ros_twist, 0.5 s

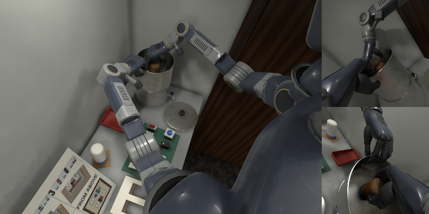R 640 -215 945, 0 -1 -100, 59 81 0, 44, tips 16 17 124, 22 75 126, 4 77 126, -12 67 121, -28 70 109. L 625 -129 970, 15 -44 -89, -28 84 -46, 0, tips 15 -39 124, 21 -53 125, 5 -55 124, -13 -65 121, -26 -77 108. Base. Camera 99 284 1638, 40 -43 -81, -64 -76 9

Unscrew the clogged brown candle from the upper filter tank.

right_twist: {linear: {x: 0.002, y: 0.000, z: -0.004}, angular: {x: 0.00, y: 0.00, z: 0.00}}
right_gripper: {position: 0.049}
right_thumb: {thumb_x: -0.007, thumb_y: -0.083, thumb_z: 0.025}
right_index: {index_x: 0.001, index_y: 0.055, index_z: 0.014}
right_middle: {middle_x: -0.002, middle_y: 0.039, middle_z: 0.010}
right_ring: {ring_x: -0.001, ring_y: 0.014, ring_z: 0.002}
right_little: {little_x: 0.000, little_y: 0.008, little_z: 0.000}
left_twist: {linear: {x: 0.000, y: 0.000, z: 0.000}, angular: {x: 0.00, y: 0.00, z: 0.00}}
left_gripper: {position: 0.000}
left_thumb: {thumb_x: 0.000, thumb_y: 0.000, thumb_z: 0.000}
left_index: {index_x: 0.000, index_y: 0.000, index_z: 0.000}
left_middle: {middle_x: 0.000, middle_y: 0.000, middle_z: 0.000}
left_ring: {ring_x: 0.000, ring_y: 0.000, ring_z: 0.000}
left_little: {little_x: 0.000, little_y: 0.000, little_z: 0.000}
cmd_vel: {linear: {x: 0.000, y: 0.000}, angular: {z: 0.000}}
